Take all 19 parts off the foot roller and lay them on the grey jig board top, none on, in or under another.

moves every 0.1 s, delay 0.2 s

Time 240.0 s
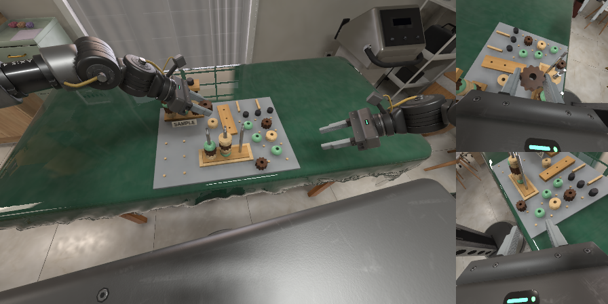C558 R575607331425565516520499598054e657553264 L485600358574565517523500403045e387543303

L499544503501501500500
L499544501500501500500
L500542501500501500497
L501538500500501500497
L502532500500500500497
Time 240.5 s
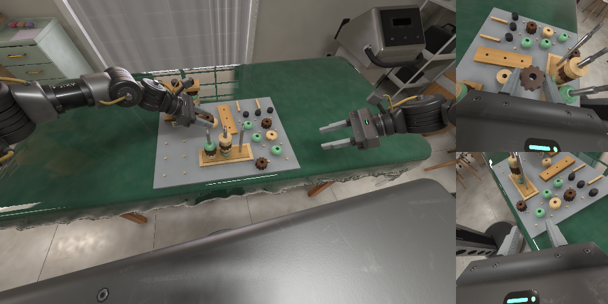C558 R575607331425565516520499598054e657553264 L485620361575564514519500402045e391553306

L501527500500500500497
L500521500
L500517500
L500516500
L500516499
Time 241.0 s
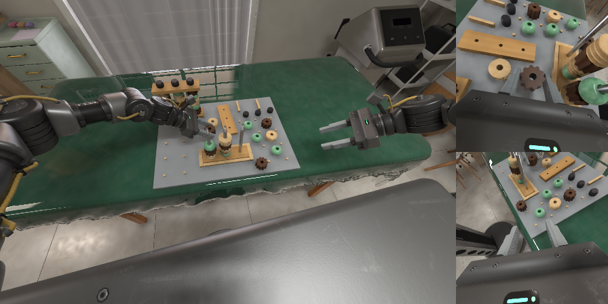C558 R575607331425565516520499598054e657553264 L485635362576564514518500402045e395564306

L500513500
L500510500
L500506500
hold
hold
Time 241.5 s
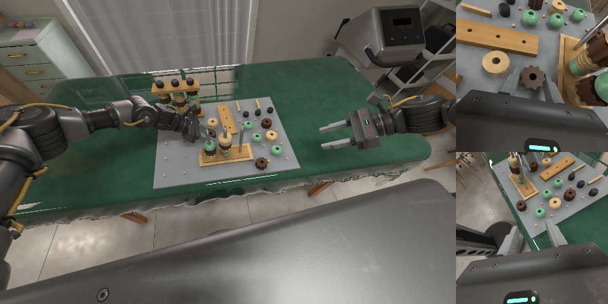C558 R575607331425565516520499598054e657553264 L485642361576564514518500402045e397569306

L499500500500500500514
L499500500500500500509
hold
hold
hold
hold
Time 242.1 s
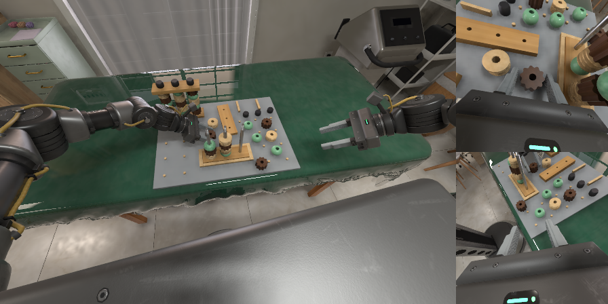C558 R575607331425565516520499598054e657553264 L485642362575564514518500402054e397569306

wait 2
L499495500
L498490499
L496481498
L493475497500500500505
L487472495500498500500
L480475491500495500500
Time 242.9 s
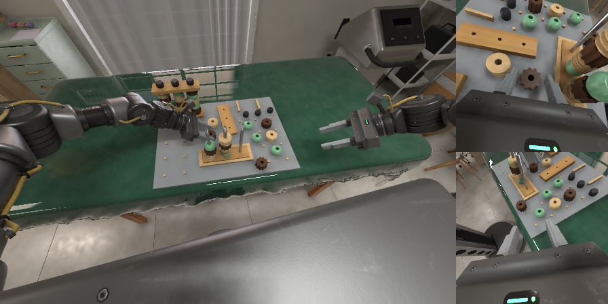C558 R575607331425565516520499598054e657553264 L483635361575564514518500402054e394564305

L475480485500492500500
L473485479500491500497
L480486471500490500500e466491476
L490486465500491500500
L501488461500492500500
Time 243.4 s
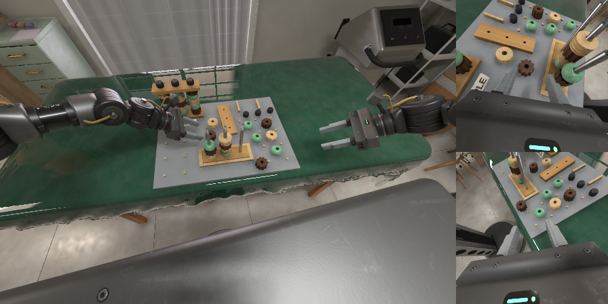C558 R575607331425565516520499598054e657553264 L472625352572564525532500405057e377558295

L506491461500493500500
L511495466500494500500
L515498474499495499500
L517502487499497499500
L516505499500499500500
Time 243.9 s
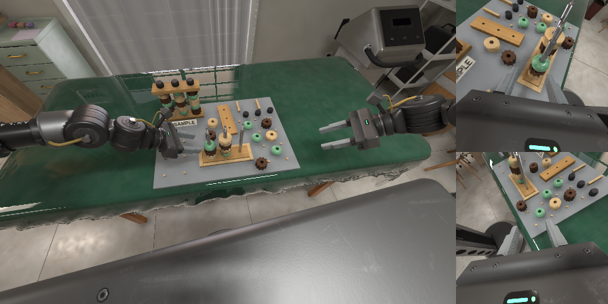C558 R575607331425565516520499598054e657553264 L474621335569564533543501410056e370558290

L515506506
L513506507
L512506506
L512505506e512502509
L511505505
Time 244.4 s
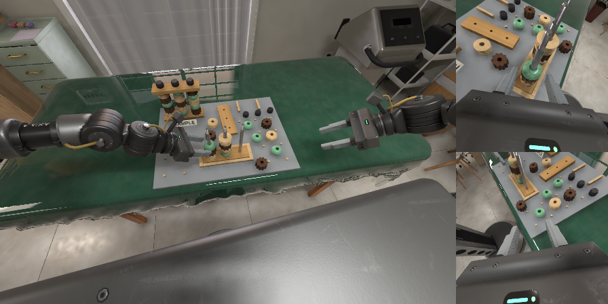C558 R575607331425565516520499598054e657553264 L482623335568564534545500411056e376561294

L509504504
L505503502
hold
hold
hold
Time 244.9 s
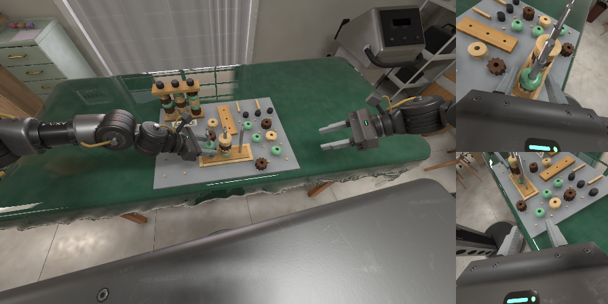C558 R575607331425565516520499598054e657553264 L487626337569564534545500410056e381563297

L500500500500500500497
L500500500500500500497
hold
L500500500500500500497
hold
L500500500500500500497
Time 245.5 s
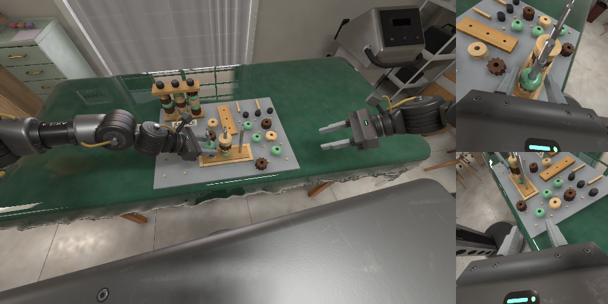C558 R575607331425565516520499598054e657553264 L486626337569564534545500410050e380564297

hold
L500500499500500500497
hold
L500500499500500500497
hold
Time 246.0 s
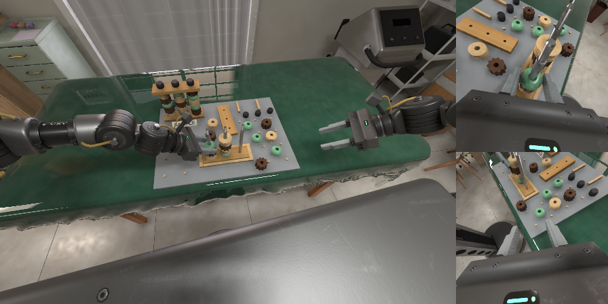C558 R575607331425565516520499598054e657553264 L487626337568564534545500411045e381564297

L500500499500500500497
L500500499500500500497
L500500499500500500497
L500497499500500500497
L500493499500500500497
L500486500500500500497
L500481500500500500497
L501478500500500500497
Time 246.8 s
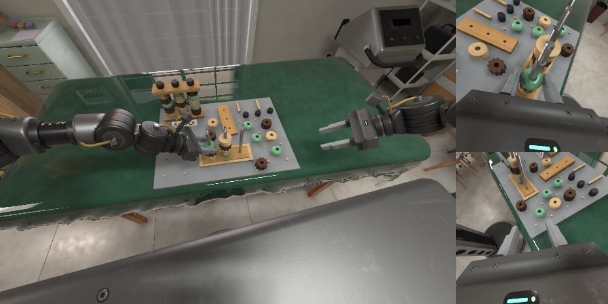C558 R575607331425565516520499598054e657553264 L487625337568564535545500411043e380563297

L500478500500500500497
L500478500500500500497
L499478500500500500497
L500478500500500500497
L500478500500500500497e500480501
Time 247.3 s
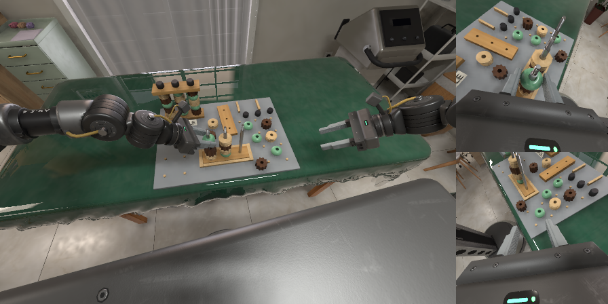C558 R575607331425565516520499598054e657553264 L486614337568564535545500411043e380553298

L501479499500500500497
L501478500500500500497
L501477500
L500477500
L497478504500501500497
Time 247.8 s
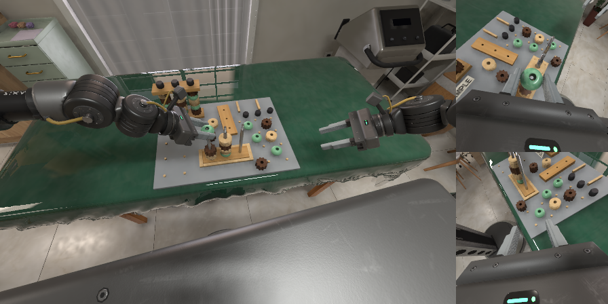C558 R575607331425565516520499598054e657553264 L487602337568564535545500411043e380544298

L493483511500502500497
L488491521500503500497
L482500530500503500497e495500496
L479508535500504499497
L479513536500504500497
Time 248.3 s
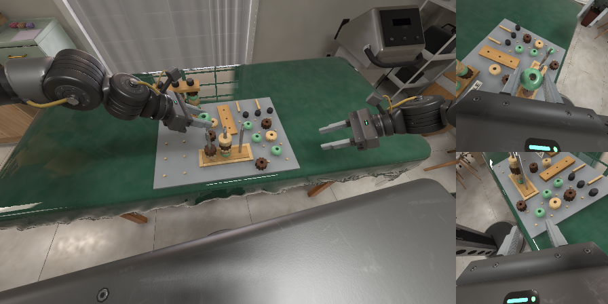C558 R575607331425565516520499598054e657553264 L483594343569565532542500409043e378539297

L481518533500504500497
L483524529501504500500
L485532524
L489536518500501500500
L492539513500501500500
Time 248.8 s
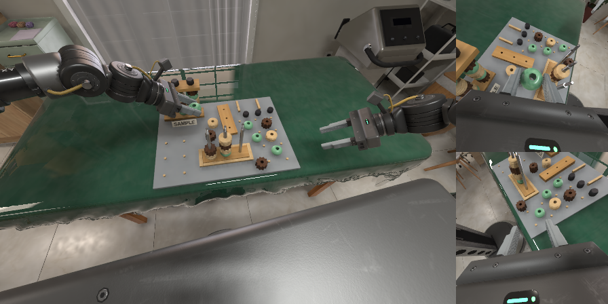C558 R575606331425565516520499598054e657553264 L474603360572564527535500406043e380546298

L494542509e508522505
L495540507
L495538506500500500500
L496533504
L498527503
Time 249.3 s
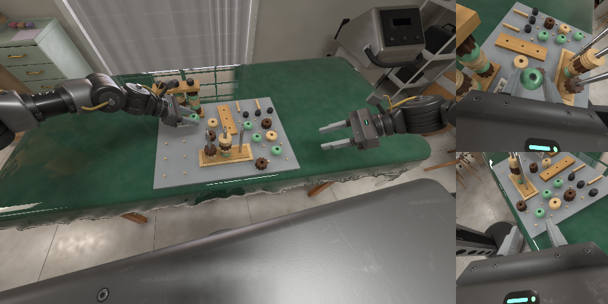C558 R575607331425565516520499598054e657553264 L470622366572564526534500406043e383556300

L500522501
L500518500
L500515500
L499515500
L500513500
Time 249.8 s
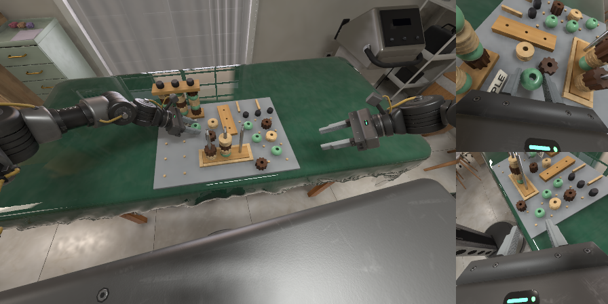C558 R575607331425565516520499598054e657553264 L469637367572564526534500406043e386566301

L500512501
L500508501
hold
hold
L500500499
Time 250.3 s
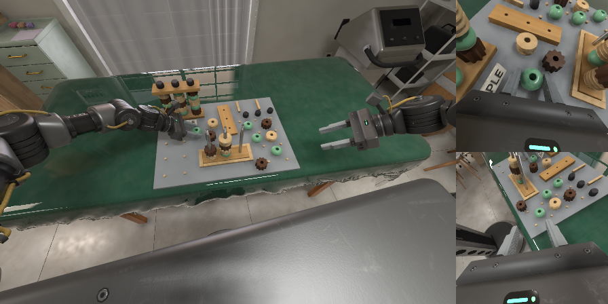C558 R575607331425565516520499598054e657553264 L469642368572564526534500406043e388569301

hold
L500500500500501500514
L500500500500501500510
hold
hold
hold
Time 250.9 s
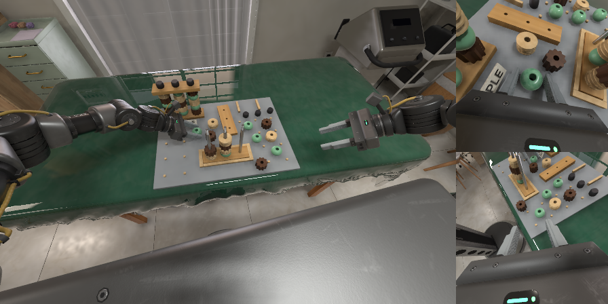C558 R575607331425565516520499598054e657553264 L469643368572564525533500406053e388569301

hold
L498495500
L497489499
L495481499
L494475496500500500503
L494473489500499500500
L497475481500498500500
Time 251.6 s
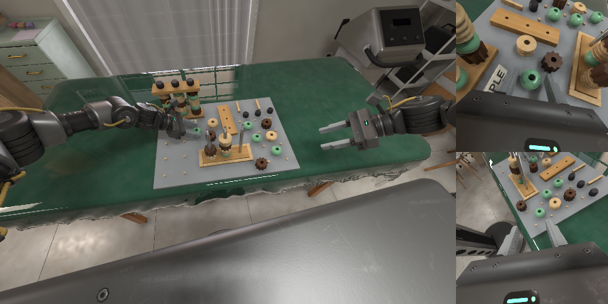C558 R575607331425565516520499598054e657553264 L468638367572564525533500406053e386566301

L500481472500497500500
L504487465500496500500
L507493461500496500500
L509496460500496500500e485499487
L511498460500497500500
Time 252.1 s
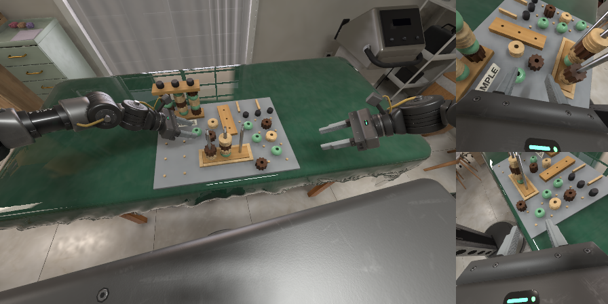C558 R575607331425565516520499598054e657553264 L468627354570564530538500408056e374560293

L513500461500497499500
L515503467499497499500
L517505474499497500500
L518507488
L518508499500500500500
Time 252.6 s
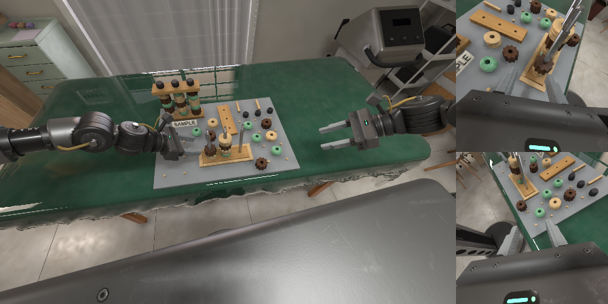C558 R575607331425565516520499598054e657553264 L474627336569564534544500410056e371563290

L515507506
L513506507
L512507506
L513507505
L511505505
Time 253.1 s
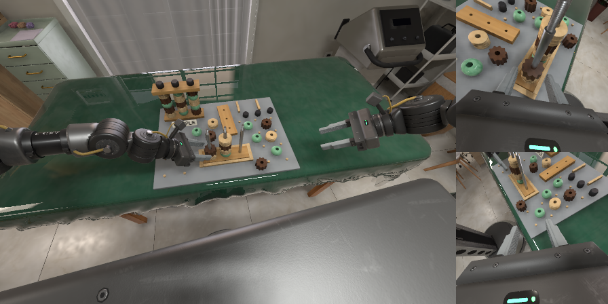C558 R575607331425565516520499598054e657553264 L482631336568564534545500411056e378567294

L509504505e509500507
hold
hold
hold
hold
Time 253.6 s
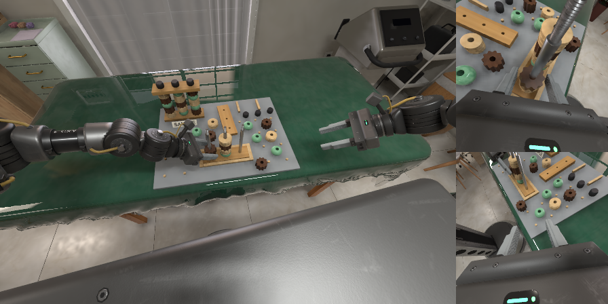C558 R575607331425565516520499598054e657553264 L487633338569564534545500411056e381568297

hold
L500500500500500500497
L500500500500500500497
L500500500500500500497
L500500500500500500497
hold
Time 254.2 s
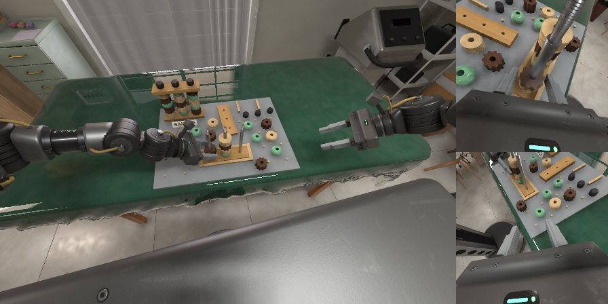C558 R575607331425565516520499598054e657553264 L486633338568564534545500411053e381568297

L500500500500500500497
hold
L500500500500500500497
hold
L500500500500500500497
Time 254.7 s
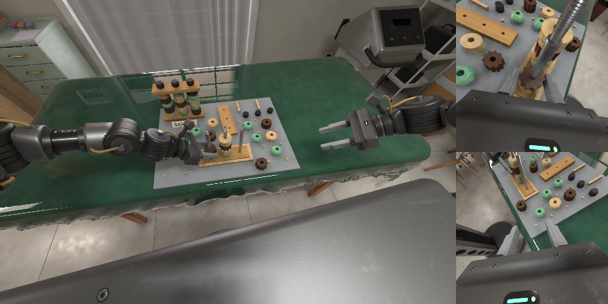C558 R575607331425565516520499598054e657553264 L487633338568564534545500411047e381568297

hold
L500500500500500500497
L500497499500500500497
L499492499500500500497
L500486499500500500497
L501481500500500500497
L501478500500500500497
